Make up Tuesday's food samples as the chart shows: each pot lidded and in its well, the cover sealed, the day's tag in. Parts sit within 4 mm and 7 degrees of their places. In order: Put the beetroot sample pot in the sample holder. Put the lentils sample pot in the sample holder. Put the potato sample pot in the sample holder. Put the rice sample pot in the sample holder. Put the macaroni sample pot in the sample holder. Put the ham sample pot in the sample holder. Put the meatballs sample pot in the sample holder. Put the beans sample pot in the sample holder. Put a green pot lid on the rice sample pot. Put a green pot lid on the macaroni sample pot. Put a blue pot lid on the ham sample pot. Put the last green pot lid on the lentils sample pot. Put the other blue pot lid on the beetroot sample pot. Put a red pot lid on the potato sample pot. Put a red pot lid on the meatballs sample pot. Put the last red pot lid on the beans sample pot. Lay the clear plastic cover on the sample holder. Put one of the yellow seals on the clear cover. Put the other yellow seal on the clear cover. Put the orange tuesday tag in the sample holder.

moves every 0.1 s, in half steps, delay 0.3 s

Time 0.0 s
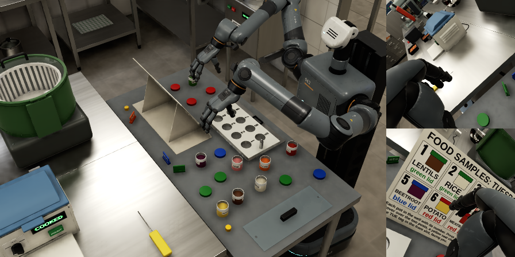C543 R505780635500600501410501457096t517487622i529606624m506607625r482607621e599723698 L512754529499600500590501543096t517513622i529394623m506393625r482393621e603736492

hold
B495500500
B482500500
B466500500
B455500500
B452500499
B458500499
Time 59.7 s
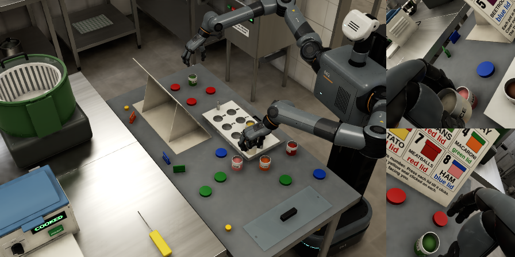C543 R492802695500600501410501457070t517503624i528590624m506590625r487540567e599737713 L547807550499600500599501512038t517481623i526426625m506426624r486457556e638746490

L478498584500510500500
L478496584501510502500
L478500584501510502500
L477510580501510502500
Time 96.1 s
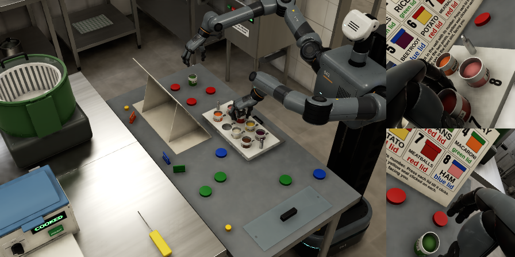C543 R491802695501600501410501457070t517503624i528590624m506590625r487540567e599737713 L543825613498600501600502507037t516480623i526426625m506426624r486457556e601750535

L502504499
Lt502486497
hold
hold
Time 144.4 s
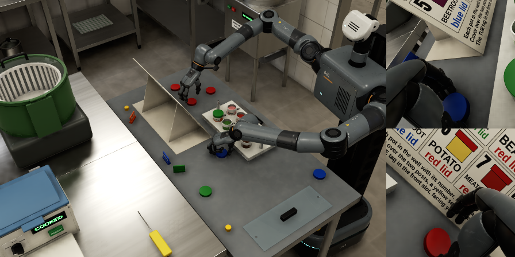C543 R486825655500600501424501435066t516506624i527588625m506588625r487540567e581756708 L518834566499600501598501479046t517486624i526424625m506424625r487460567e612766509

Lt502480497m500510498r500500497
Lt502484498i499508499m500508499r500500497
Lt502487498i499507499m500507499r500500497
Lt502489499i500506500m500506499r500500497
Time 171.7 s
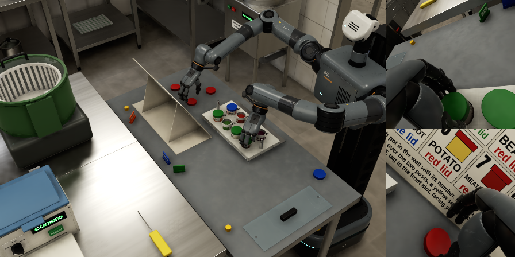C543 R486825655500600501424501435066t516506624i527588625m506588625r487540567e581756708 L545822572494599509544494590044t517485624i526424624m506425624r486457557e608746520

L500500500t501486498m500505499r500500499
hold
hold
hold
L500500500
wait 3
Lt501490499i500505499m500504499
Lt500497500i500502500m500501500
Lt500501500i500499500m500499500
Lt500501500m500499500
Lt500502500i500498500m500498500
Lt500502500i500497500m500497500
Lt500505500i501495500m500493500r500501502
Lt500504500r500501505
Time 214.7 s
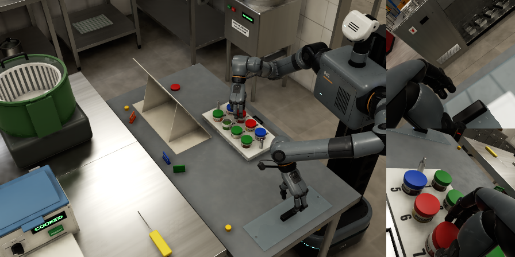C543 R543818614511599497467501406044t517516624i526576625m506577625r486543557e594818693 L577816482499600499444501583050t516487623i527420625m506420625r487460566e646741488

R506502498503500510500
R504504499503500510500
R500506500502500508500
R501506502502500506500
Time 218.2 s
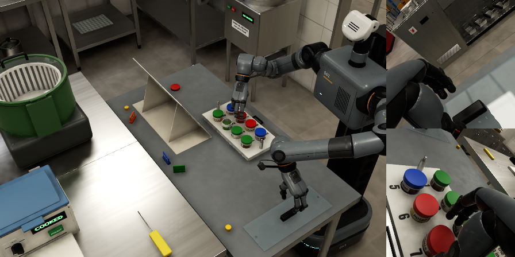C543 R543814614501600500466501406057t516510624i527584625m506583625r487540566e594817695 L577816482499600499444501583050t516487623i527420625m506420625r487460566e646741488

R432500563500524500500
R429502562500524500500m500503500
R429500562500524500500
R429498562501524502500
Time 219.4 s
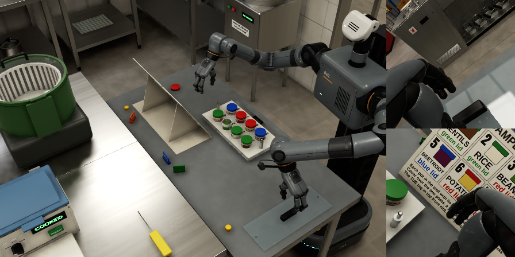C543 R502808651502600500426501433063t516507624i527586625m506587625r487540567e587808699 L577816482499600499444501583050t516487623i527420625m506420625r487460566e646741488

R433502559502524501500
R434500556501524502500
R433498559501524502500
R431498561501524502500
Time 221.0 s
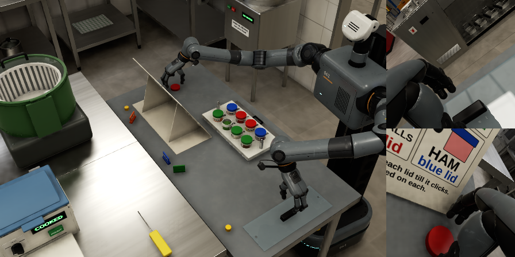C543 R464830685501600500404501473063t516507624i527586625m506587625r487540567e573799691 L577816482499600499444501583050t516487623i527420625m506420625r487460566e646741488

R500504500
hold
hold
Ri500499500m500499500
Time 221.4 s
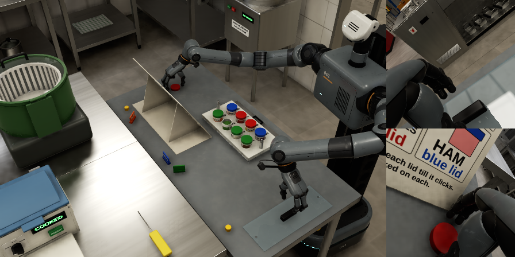C543 R464832685500600500404500473063t516507624i527586625m506587625r487540567e574801691 L577816482499600499444501583050t516487623i527420625m506420625r487460566e646741488

R502502499t500501500
R504504499t501509500i500496500m500496500r500500499
R502504499t500503500i500498500m500497500r500500501
R500504500t500506500i500496500m500496500r500500499
R500504500t500498500i500499500m500499500r500500501
R502504499i500501500
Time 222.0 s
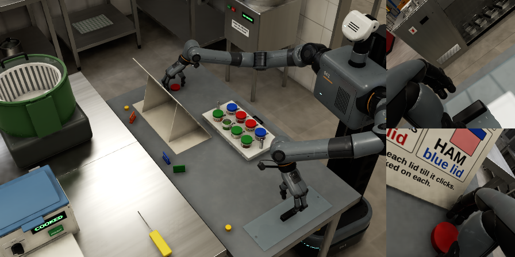C543 R465833685500600500404500473060t517508624i527585625m506586625r487540567e574801691 L577816482499600499444501583050t516487623i527420625m506420625r487460566e646741488

R502506499i500501500m500501500
R500500500
Rt500497500
hold
Rt500499500
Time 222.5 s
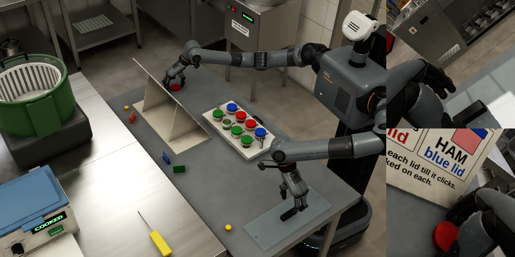C543 R465833685500600500404501473056t517511624i527583625m506583625r487540567e574801691 L577816482499600499444501583050t516487623i527420625m506420625r487460566e646741488

hold
Rt500501500
Rt500503500i500497500m500497500
R502500499t500505500i500495500m500495500
hold
Rt500504500i500495500m500495500
Rt500504500i500496500m500496500
Rt500504500
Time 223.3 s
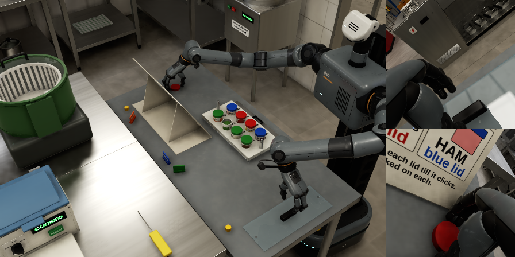C543 R465833685500600500404500473054t517511624i527581625m506581625r487540567e574801691 L577816482499600499444501583050t516487623i527420625m506420625r487460566e646741488

Rt500501500i500499500m500499500r500500499
Rt501512498i500495499m500495498r500500498
Rt502523496i499489498m500490497r500500497
Rt502526495i499488498m500488497r500500497
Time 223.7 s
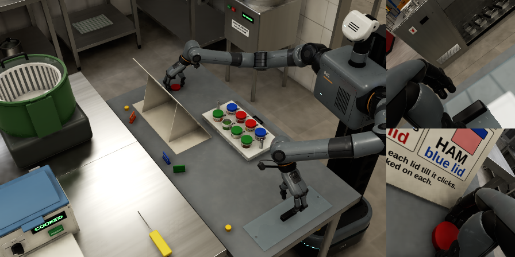C543 R465833685500600500404500473046t517514624i526576625m506577625r487540567e575801691 L577816482499600499444501583050t516487623i527420625m506420625r487460566e646741488

Rt501523495i499487498m500487497r500500497
Rt501520496i499489498m500489497r500500497
Rt501517497i499491499m500491498r500500497
R500494500t501513498i499493499m500493498r500500497
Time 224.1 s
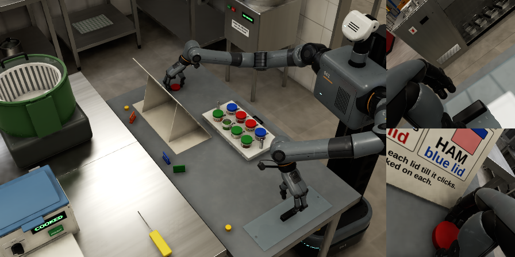C543 R465833685500600500404500473043t517516624i526575624m506576624r487540564e575801691 L577816482499600499444501583050t516487623i527420625m506420625r487460566e646741488

R500476500t501512499i500494500m500494499r500500497
R498454501t501510499
R500434500t501510499i500495499r500501498
R502424499t501509499m500495499r500501498
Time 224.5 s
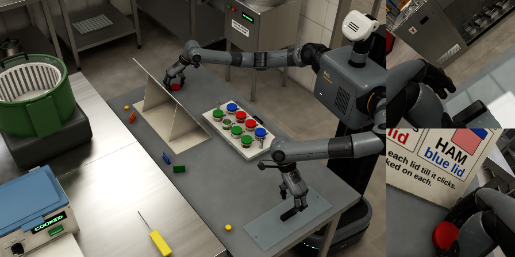C543 R465833685501600500404501473043t516516623i526575625m506576624r487540560e574801691 L577816482499600499444501583050t516487623i527420625m506420625r487460566e646741488

R505416495t501508499i500496499m500496499
R511418487500498500500t501507499r500501499
R528438464500488500500t501508499
R545464443499478498500t501510499m500495499
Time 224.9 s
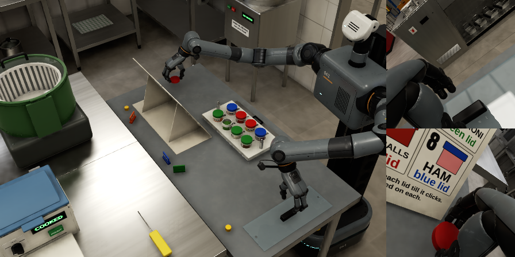C543 R465818685500600500404500473044t517515624i526575625m506576625r487541558e573797692 L577816482499600499444501583050t516487623i527420625m506420625r487460566e646741488

R555486432501476498500t501511499i500495500r500501500
R556496428500476500500t501512499
R557502425500476500500i500495499m500494499r500501499
R558502427499474498500t500511499
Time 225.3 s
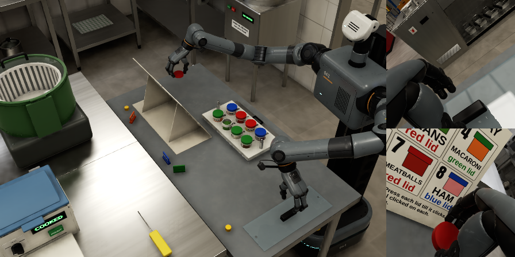C543 R472807676500600501407500463044t517515624i526575625m506575625r487542557e573795694 L577816482499600499444501583050t516487623i527420625m506420625r487460566e646741488

R558502427499474498500t500509499m500495499
R556500428499476498500i500496499
R553500426498476499500t501508499
R551498427498474499500t501509499
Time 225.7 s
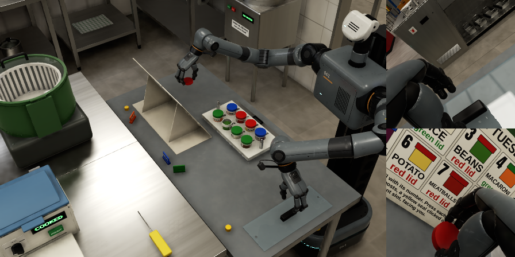C543 R484807661500600501415500447044t517515624i526575625m506575625r486543556e577801695 L577816482499600499444501583050t516487623i527420625m506420625r487460566e646741488

R553500426499474498500
R555502426499476498500t500511499i500495500
R556500428499476498500
R556500428500476500500m500495499
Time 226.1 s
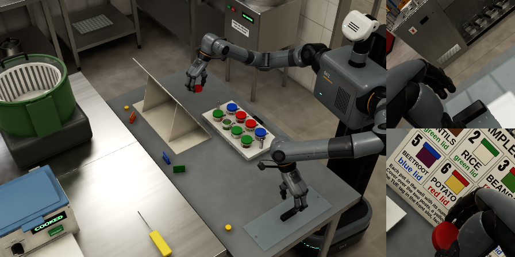C543 R495806645500600501426500433044t517515624i526575624m506575625r486543556e579805694 L577816482499600499444501583050t516487623i527420625m506420625r487460566e646741488

R554500428500476500500t501510499
R554502428499476498500t501509499i500496499
R552500429498476499500t501508499
R552502429498476499500m500496499
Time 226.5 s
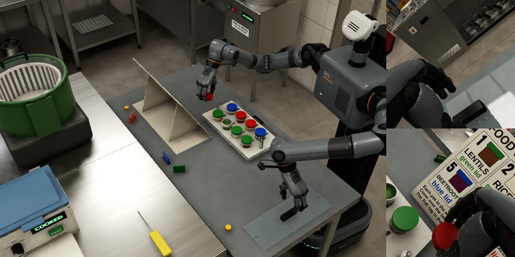C543 R507807629500600501439501421044t516515624i526575625m506576625r486543556e580807692 L577816482499600499444501583050t516487623i527420625m506420625r487460566e646741488

R552504429500476500500r500500501
R550506431500476500500t501509499
R541514442500480500500t501510499m500495499
R530524457498486499500
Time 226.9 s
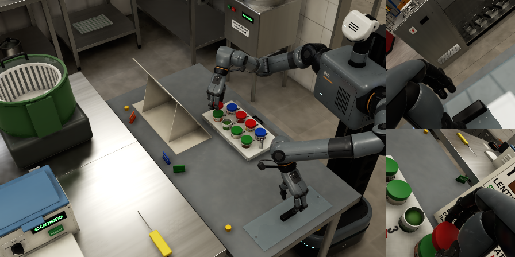C543 R518807614500600501454501411044t516515624i526575624m506575625r486543556e578809688 L577816482499600499444501583050t516487623i527420625m506420625r487460566e646741488

R517532477498492499500r500500499
R509534494
R504526501
R502518501
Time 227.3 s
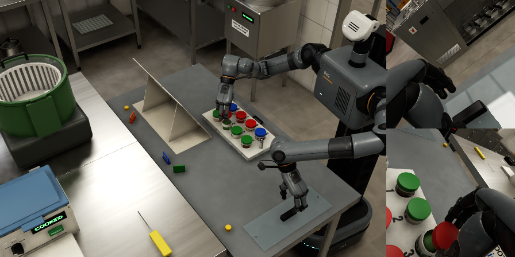C543 R526811603500600501466501406044t517515624i526575624m506575625r486543557e577810684 L577816482499600499444501583050t516487623i527420625m506420625r487460566e646741488

R502512499
R502508499
hold
hold
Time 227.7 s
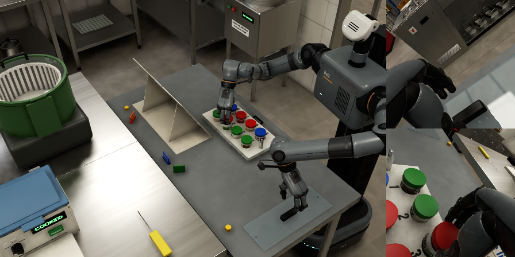C543 R526816602500600500467500406044t517515624i526575624m506575625r486543556e579813685 L577816482499600499444501583050t516487623i527420625m506420625r487460566e646741488

hold
R496500501499500498500
R492502502500500492500
R492506502499500488500
R494508502497500488500
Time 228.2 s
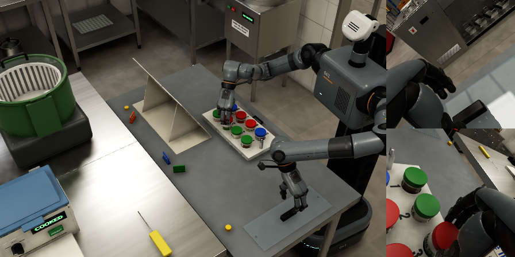C543 R527817602500600500467500406044t517515624i526575624m506575625r486543556e580813685 L577816482499600499444501583050t516487623i527420625m506420625r487460566e646741488

R498506501496500493500
R498504501
R502502499
R504500499
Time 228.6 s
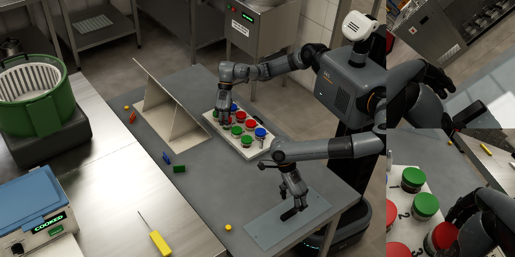C543 R525818603508600499467502406044t517515624i526575624m506575625r486543556e579813684 L577816482499600499444501583050t516487623i527420625m506420625r487460566e646741488

R504500499501500504500
R506500498504500507500
R506500498504500509500
R504502499503500510500
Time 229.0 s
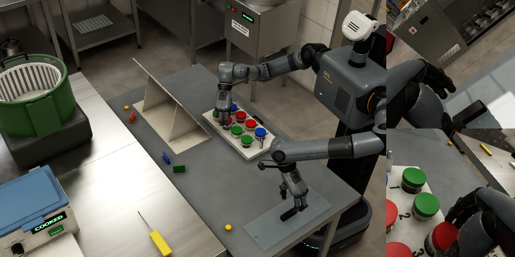C543 R526819602508600498467501406044t517515624i526575624m506575625r486543556e579814684 L577816482499600499444501583050t516487623i527420625m506420625r487460566e646741488

R502504499503500510500
R500508500
R500508500501500504500
R500508500
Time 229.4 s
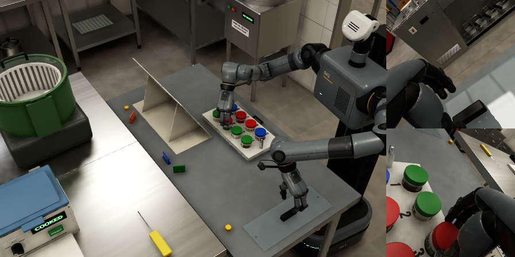C543 R526819602501600501467501406044t517515624i526575624m506575625r486543556e580814685 L577816482499600499444501583050t516487623i527420625m506420625r487460566e646741488

R500506500
R500506500
R500506500
R500508500
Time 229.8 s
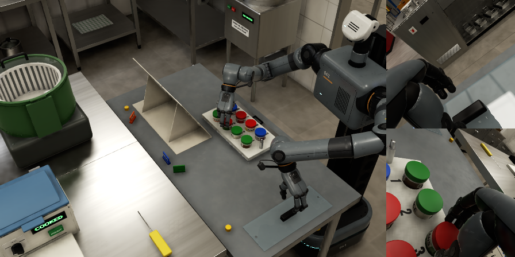C543 R526821602499600502467501406044t517515624i526575624m506575625r486543556e581814686 L577816482499600499444501583050t516487623i527420625m506420625r487460566e646741488

R500508500
hold
hold
R498500501500500500500
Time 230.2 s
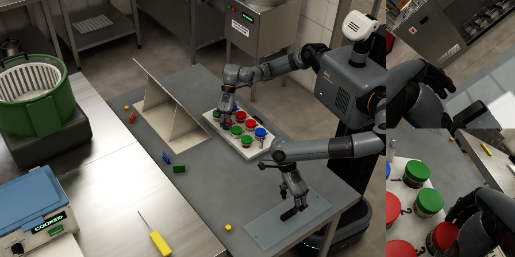C543 R526821602499600501467501406044t517515624i526575624m506575625r486543556e581814686 L577816482499600499444501583050t516487623i527420625m506420625r487460566e646741488

hold
R500502500
hold
R500500500
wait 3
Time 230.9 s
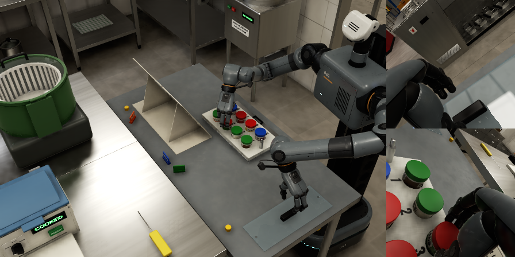C543 R526821602498600501467501406044t517515624i526575624m506575625r486543556e581814686 L577816482499600499444501583050t516487623i527420625m506420625r487460566e646741488

Rt500509499
Rt500504500i500498500m500498500
Rt500499500i500501500m500501500
Rt500499500
Rt500498500i500502500m500502500
Rt500498500i500502500m500502500
Rt500496500i500504500m500504500
Rt500496500i501506500m500506500r500498504
Rt500498500r500497506
Rr500498507
Rr500499506
R500486500i500501500r500500505
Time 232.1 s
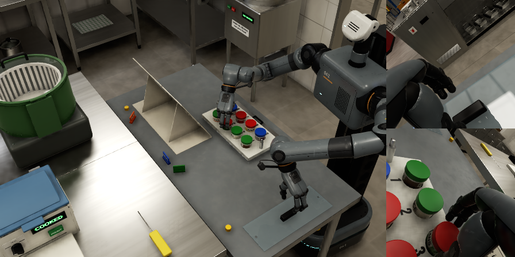C543 R526821602499600501467501406055t517510624i527581624m506581625r487542558e581814686 L577816482499600499444501583050t516487623i527420625m506420625r487460566e646741488

R500468500499500498500
R499448504
R496430509
R487436530
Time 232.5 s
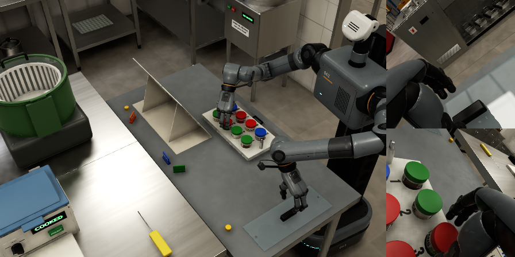C543 R526819602499600501467501406057t517509624i527583624m506583625r487540566e581814686 L577816482499600499444501583050t516487623i527420625m506420625r487460566e646741488

R474456558499500498500
R464478577
R460490585
R462496584
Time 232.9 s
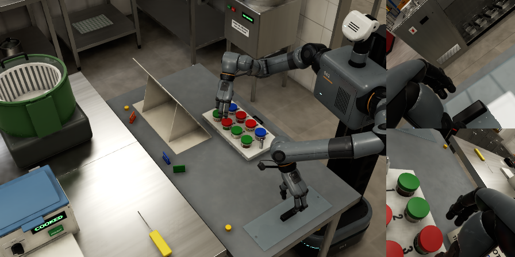C543 R524806607499600501467501406057t517509624i527583624m506583625r487540566e576809685 L577816482499600499444501583050t516487623i527420625m506420625r487460566e646741488

R463500582
R463500582
R464498584
R462498584
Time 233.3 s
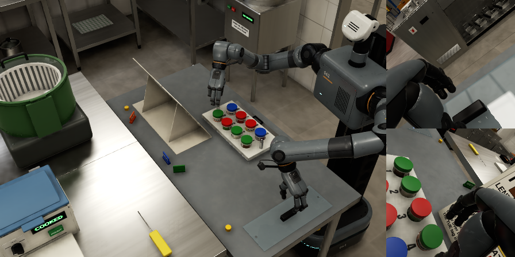C543 R516804624500600501467501406057t517509624i527583624m506583625r487540566e579807691 L577816482499600499444501583050t516487623i527420625m506420625r487460566e646741488

R463500582e503490510
R463498580
R462496578
R463494580
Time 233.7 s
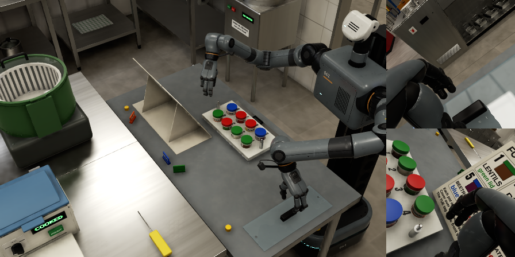C543 R508804642500600501467501406057t517509624i527583624m506583625r487540566e581804696 L577816482499600499444501583050t516487623i527420625m506420625r487460566e646741488

R463496582
R466496577
R470496568
R475494554e492472510
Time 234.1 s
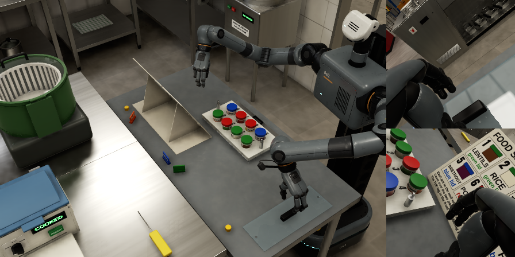C543 R500804660500600501467501406057t517509624i527583624m506583625r487540566e580800698 L577816482499600499444501583050t516487623i527420625m506420625r487460566e646741488

R481496540e498468517
R490498523e502476514
hold
hold
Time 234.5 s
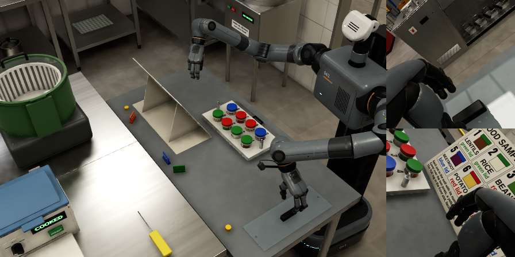C543 R494803673500600501467501406057t517509624i527583624m506583625r487540566e577794699 L577817482499600499444501583050t516487623i527420625m506420625r487460566e646741488

hold
L501510498t501498500i500501500m500501500
L503520495t501494500i500505500m500505500
L503530495
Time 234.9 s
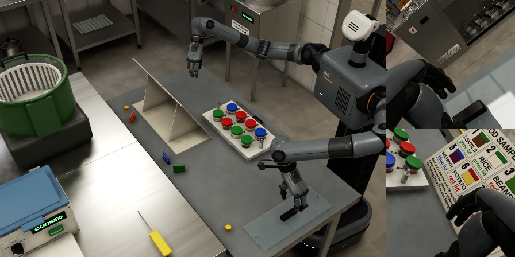C543 R493803675500600501467501406057t517509624i527583624m506583625r487540566e578791701 L577816482499600499444501583050t516487623i527420625m506420625r487460566e646741488

L503538495i500505500m500505500
L501542498i500501500m500501500
L499538498t500491499i500505500m500505499r500500498
L499528498t499501500i500501500m500501500r500500501
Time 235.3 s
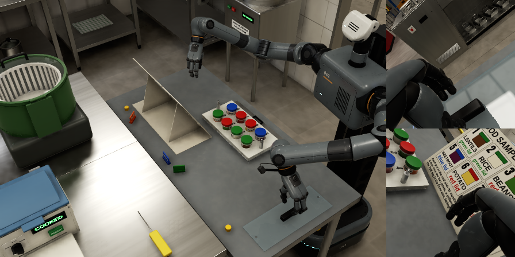C543 R493803675500600501467501406057t517509624i527583624m506583625r487540566e578791701 L577821481499600499444501583041t517482623i526425625m506424625r487460566e646743487

L499518498t500494499i500505499m500505499r500500499
L500514500t500503501i500499500m500499500r500500501
L501514502
L501510502
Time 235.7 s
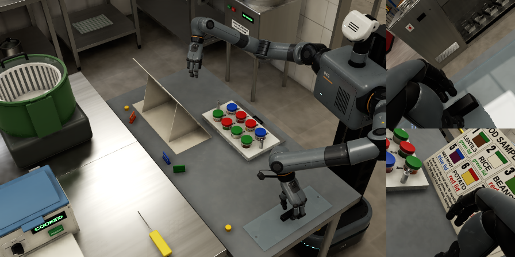C543 R493803675500600501467501406057t517509624i527583624m506583625r487540566e578791701 L577829481500600499444501583033t517478623i526428625m506428624r487460566e644746487

L500504500
hold
L500500500
hold
